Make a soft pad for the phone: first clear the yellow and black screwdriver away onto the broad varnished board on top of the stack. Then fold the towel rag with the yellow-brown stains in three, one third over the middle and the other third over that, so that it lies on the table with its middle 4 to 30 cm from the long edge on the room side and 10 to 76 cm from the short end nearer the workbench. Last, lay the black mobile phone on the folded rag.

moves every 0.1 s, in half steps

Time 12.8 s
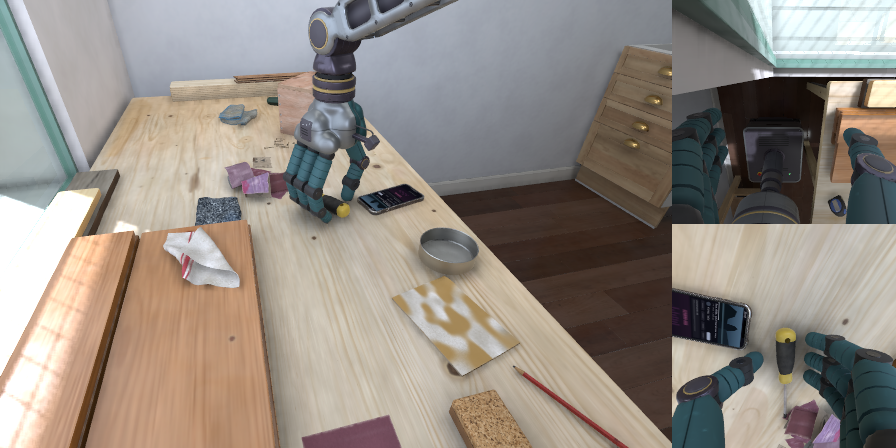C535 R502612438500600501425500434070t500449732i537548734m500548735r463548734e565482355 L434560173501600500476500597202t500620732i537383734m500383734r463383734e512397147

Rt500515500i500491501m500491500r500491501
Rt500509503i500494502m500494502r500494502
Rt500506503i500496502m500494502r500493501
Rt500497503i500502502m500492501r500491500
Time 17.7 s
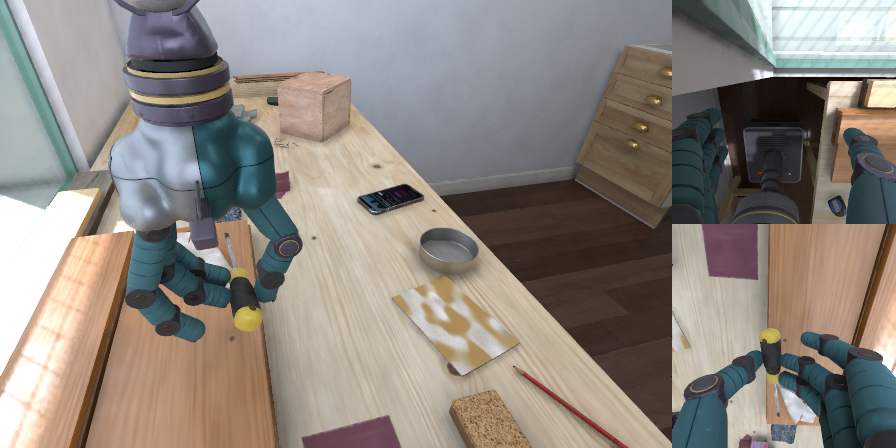C535 R466586334499600502404500471027t500450736i537541737m500505730r463502729e550424339 L434560173501600500476500597202t500620732i537383734m500383734r463383734e512397148

R464496396498516499500e450520496
R465500399498516500500e458534504
R471506416498514500500e460538506
R478514435498512500500e459532502
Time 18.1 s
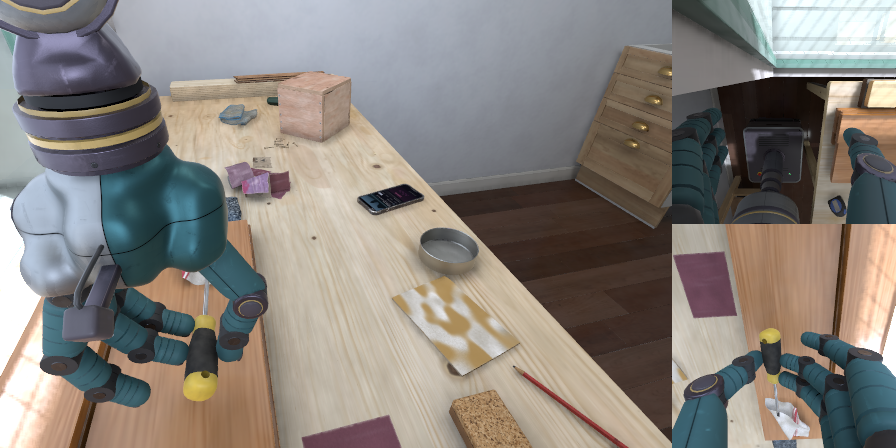C535 R459587315500600502402500482027t500450736i537541737m500505730r463502729e541427338 L434560174501600500476500597202t500620732i537383734m500383734r463383734e512397148

R488528458e467538506
R494538477e484554518
R501536489e500558525
R501524498e505550521
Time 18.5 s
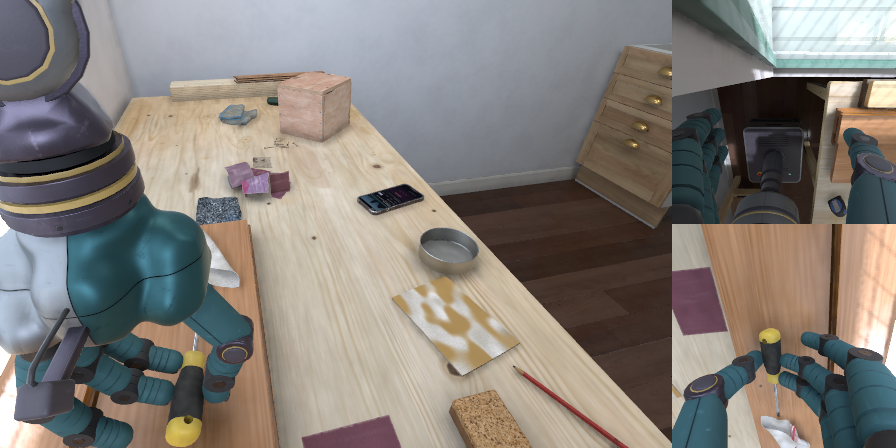C535 R457594309501600501401501485027t500450736i537541737m500505730r463502729e536436340 L434560173501600500476500597202t500620732i537383734m500383734r463383734e512397148

R502514500
R504510499
R502510500
R502508500
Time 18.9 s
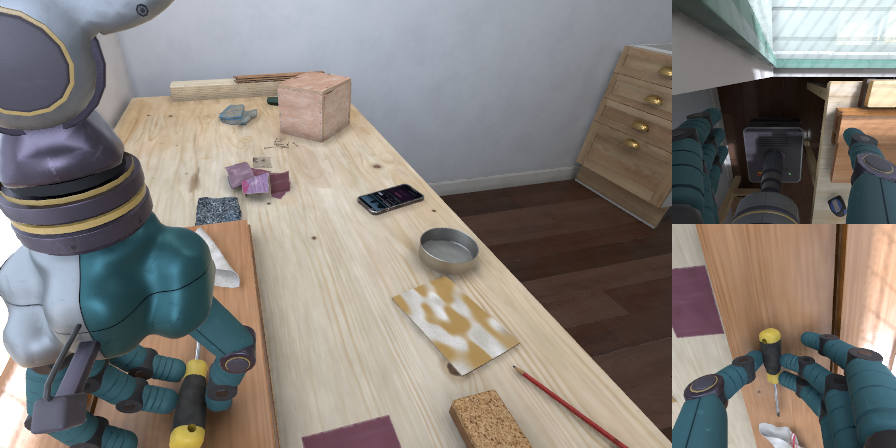C535 R457597309500600501401500485027t500450736i537541737m500505730r463502729e537440342 L434560173501600500476500597202t500620732i537383734m500383734r463383734e513397148

R502504500
hold
Rm500503502r500509504
Rm500505503r500513506
